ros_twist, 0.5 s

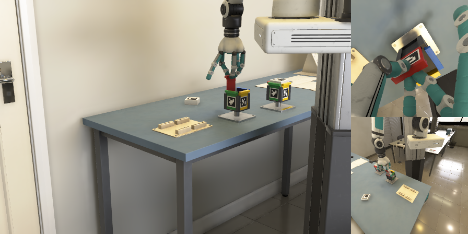R 232 -360 988, 0 -2 -100, -76 65 -2, 7, tips 0 -12 146, 89 -29 145, 6 9 146, -6 9 146, -94 -30 144. Base. Camera 277 1360 1292, 10 -96 -27, -100 -10 -2

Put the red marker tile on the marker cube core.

twist: {linear: {x: 0.001, y: -0.001, z: -0.019}, angular: {x: 0.00, y: 0.00, z: 0.00}}
gripper: {position: 0.017}
thumb: {thumb_x: 0.000, thumb_y: 0.000, thumb_z: 0.000}
index: {index_x: 0.000, index_y: 0.000, index_z: 0.000}
middle: {middle_x: 0.002, middle_y: -0.002, middle_z: 0.002}
ring: {ring_x: 0.000, ring_y: 0.000, ring_z: 0.000}
little: {little_x: 0.000, little_y: 0.000, little_z: 0.000}
cmd_vel: {linear: {x: 0.000, y: 0.000}, angular: {z: 0.000}}
